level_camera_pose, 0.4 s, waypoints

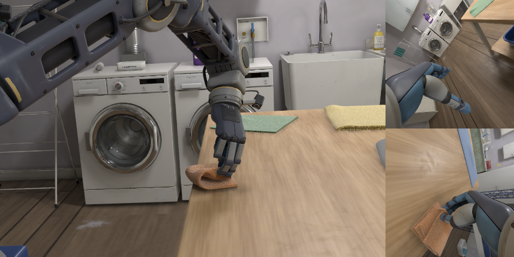R 40 283 909, -31 95 0, 22 8 -97, 4, tips 13 31 103, 20 48 105, 5 47 104, -9 35 48. L -370 103 961, 0 100 0, -7 0 -100, 81, tips 13 10 103, 18 -89 104, 3 -89 105, -11 -90 102. Camera 318, -1 22 98, 100 6 0
R510571477469595500522508403004t500500500i500500500m500500500r500500500 L408526490500600500493500400081t500500500i500500500m500500500r500500500

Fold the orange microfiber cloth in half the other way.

R521570475471596502514507401000t501507498i500497499m500497499r500501499
